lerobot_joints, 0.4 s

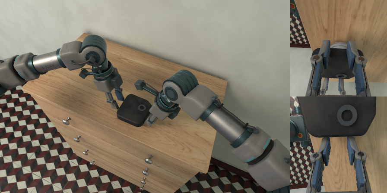R joints 80 17 -83 93 84 -79 -15, 470 56 70, 0 26 -96, 100 0 0, 30. L joints 59 50 -56 109 -98 91 -31, 463 197 69, 3 -27 -96, 99 11 0, 29. Torso joints 444. Base. Camera 176 -52 614, 53 26 -80, 51 -86 6
{"right_j1.pos": 79.9, "right_j2.pos": 16.6, "right_j3.pos": -82.9, "right_j4.pos": 92.6, "right_j5.pos": 83.6, "right_j6.pos": -79.4, "right_j7.pos": -15.3, "right_grip.pos": 31, "left_j1.pos": 59.3, "left_j2.pos": 49.6, "left_j3.pos": -56.3, "left_j4.pos": 109.1, "left_j5.pos": -98.0, "left_j6.pos": 91.0, "left_j7.pos": -31.0, "left_grip.pos": 31, "t1.pos": 444.3, "forward.pos": 0.0, "left.pos": 0.0, "turn_left.pos": 0.0}

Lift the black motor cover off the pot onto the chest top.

{"right_j1.pos": 79.8, "right_j2.pos": 16.4, "right_j3.pos": -83.0, "right_j4.pos": 92.6, "right_j5.pos": 83.5, "right_j6.pos": -79.4, "right_j7.pos": -15.1, "right_grip.pos": 31, "left_j1.pos": 59.4, "left_j2.pos": 49.4, "left_j3.pos": -56.3, "left_j4.pos": 109.1, "left_j5.pos": -98.1, "left_j6.pos": 91.0, "left_j7.pos": -30.8, "left_grip.pos": 31, "t1.pos": 444.2, "forward.pos": 0.0, "left.pos": -0.1, "turn_left.pos": 0.0}
